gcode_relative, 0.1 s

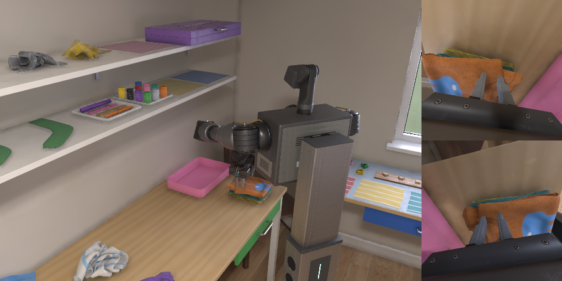R 598 -72 90, -9 15 -98, -78 -63 -3, 24. L 501 43 89, 13 -11 -99, 78 63 3, 24. Base. Camera -1193 961 1152, 85 -37 -38, -39 -92 2

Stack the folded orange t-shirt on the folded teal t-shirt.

T1 G91 G1 X-0.2 Y-0.1 Z-7.0 A-0.2 B0.4 C0.1 S23.8
T2 G91 G1 X-0.7 Y-0.5 Z-7.0
